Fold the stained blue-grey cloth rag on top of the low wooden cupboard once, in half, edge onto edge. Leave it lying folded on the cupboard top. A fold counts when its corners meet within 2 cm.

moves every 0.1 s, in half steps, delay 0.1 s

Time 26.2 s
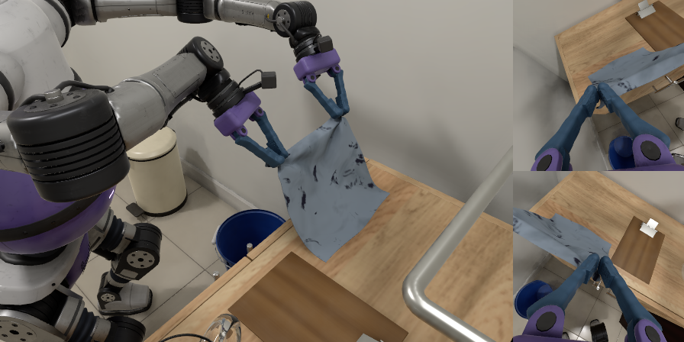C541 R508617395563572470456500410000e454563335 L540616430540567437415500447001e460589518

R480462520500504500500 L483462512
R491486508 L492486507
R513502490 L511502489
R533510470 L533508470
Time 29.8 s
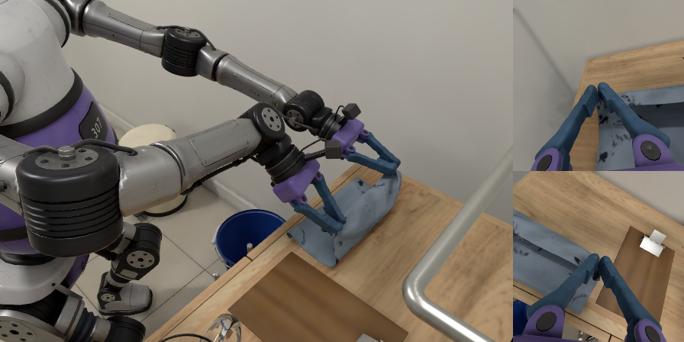C541 R532637371561572468454500411001e452575328 L565636407578528444442500419001e456604480

hold
hold
hold
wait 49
R500496500 L499496502
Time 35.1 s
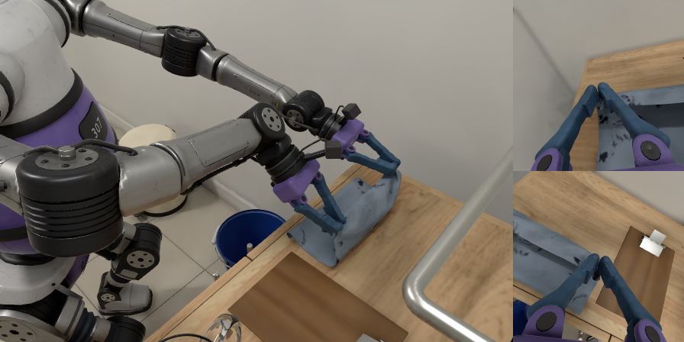C541 R532637371561572468454500411000e452575328 L565636407578528444442500419001e456604480

R497478500 L498480503506506505500e511478519
R493456505 L496458505513514510500
R489432511e492464497 L489432507514518511500
R483414515e493454502 L481416511515518514500
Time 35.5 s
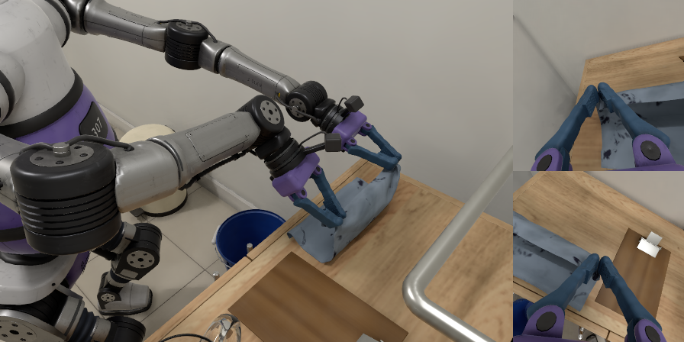C541 R531631372561572468454500411000e451570327 L565629408573535441436501423001e459598485

R478408521e490454500 L476408522515518514500
R471412528e492458504 L469410527515520514500
R463420537e494460508 L461420533515520514500
R456426544e498460516 L455428541515518514500
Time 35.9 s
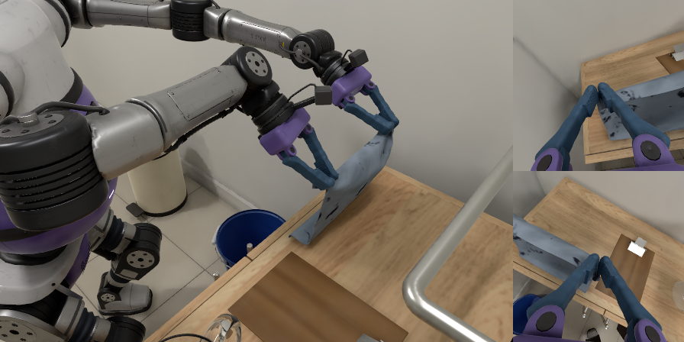C541 R527613376561572468454500411000e449563327 L560612411562547437427503431001e461588494

R447440552 L445442551515518514500
R442456558 L438456556515518514500
R442474558 L439474559516518515500
R444486555 L443488554515518514500
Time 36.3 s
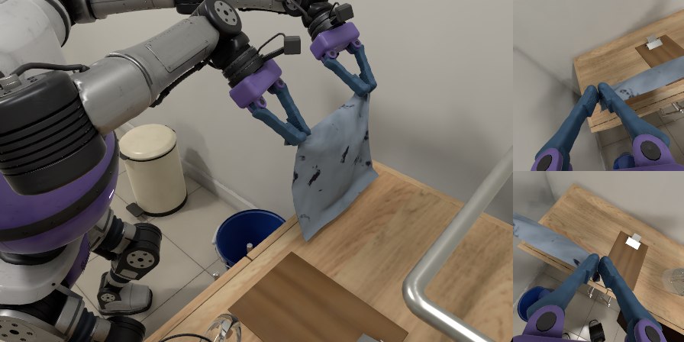C541 R514599389562572468454500411000e450554333 L547598423546561435418502443001e461577512

R453494544 L453498544510512510500
R464500533 L463502534
R477502523 L477504523
R487502513 L489502511
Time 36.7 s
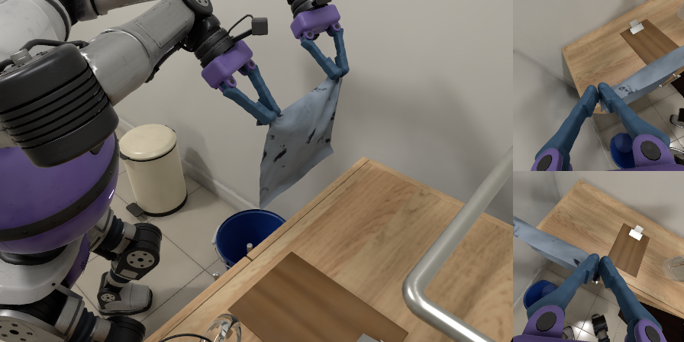C541 R505598397561572468454500411000e452553338 L537597432538567436414501449001e459576521

R495502506 L495502503
hold
hold
hold
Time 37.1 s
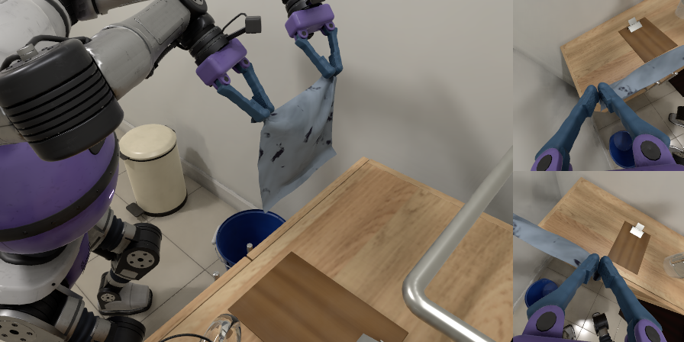C541 R503598399561572468454500411000e452552339 L536598433538567436414500449001e459577524

L500500500
hold
hold
hold
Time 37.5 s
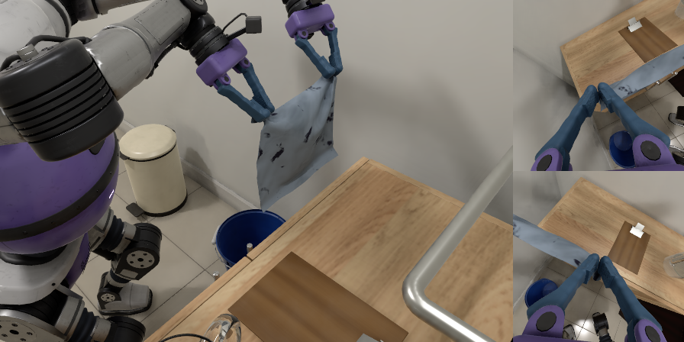C541 R503598399561572468454500411000e452552339 L536598433538567436414500449001e459577524

hold
hold
hold
hold
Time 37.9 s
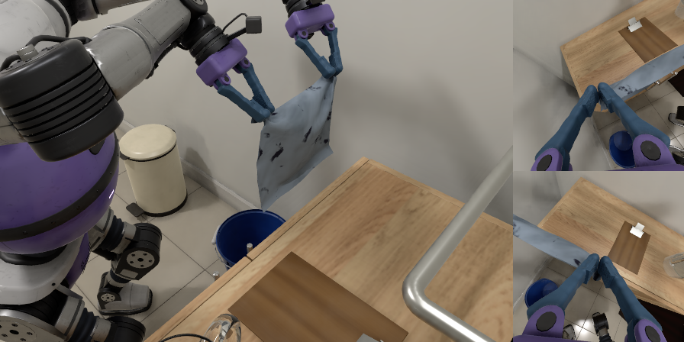C541 R503598399561572468454500411000e452552339 L536598433538567436414500449001e459577524

hold
hold
hold
hold
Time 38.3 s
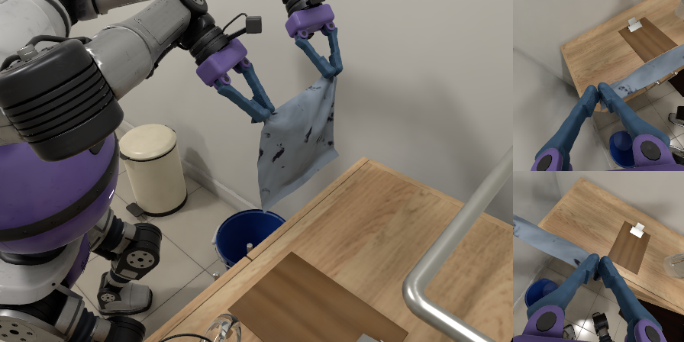C541 R503598399561572468454500411000e452552339 L536598433538567436414500449001e459577524

hold
hold
hold
hold
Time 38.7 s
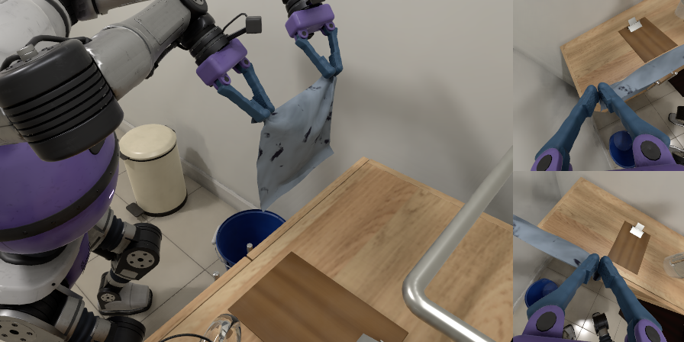C541 R503598399561572468454500411000e452552339 L536598433538567436414500449001e459577524

hold
hold
hold
hold
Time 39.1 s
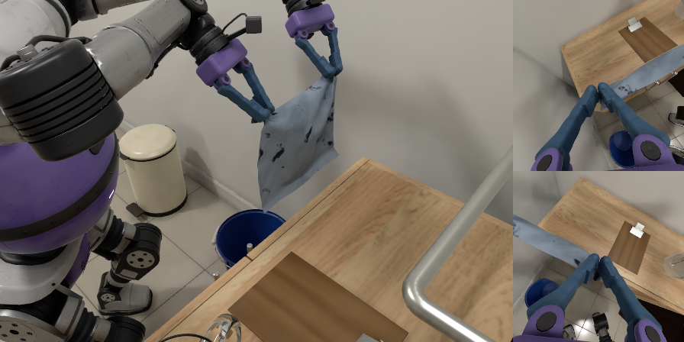C541 R503598399561572468454500411000e452552339 L536598433538567436414500449001e459577524

hold
hold
hold
hold
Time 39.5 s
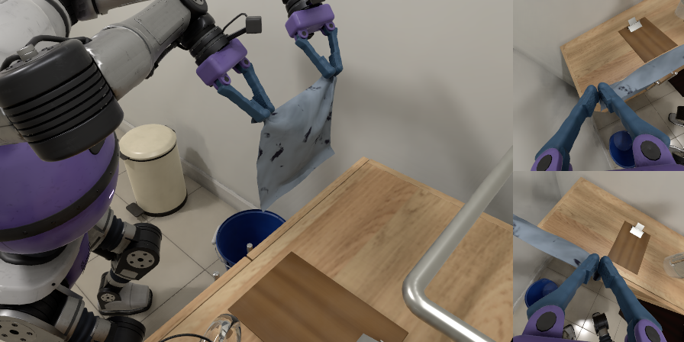C541 R503598399561572468454500411000e452552339 L536598433538567436414500449001e459577524

hold
hold
hold
hold
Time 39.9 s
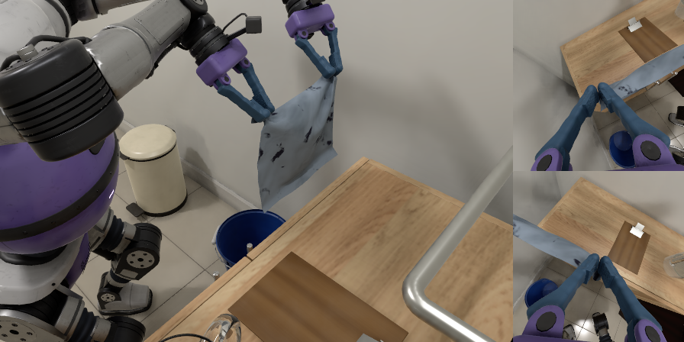C541 R503598399561572468454500411000e452552339 L536598433538567436414500449001e459577524

hold
hold
hold
hold
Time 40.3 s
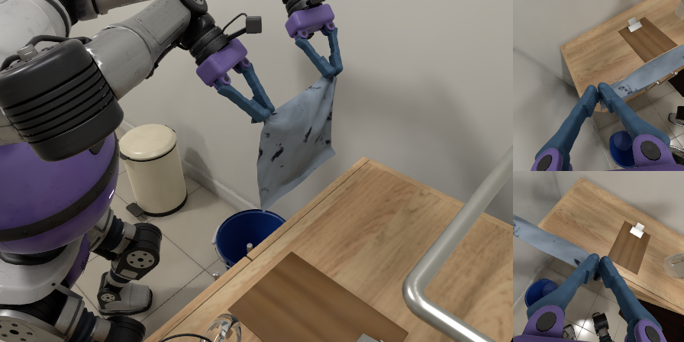C541 R503598399561572468454500411000e452552339 L536598433538567436414500449001e459577524

hold
hold
hold
hold
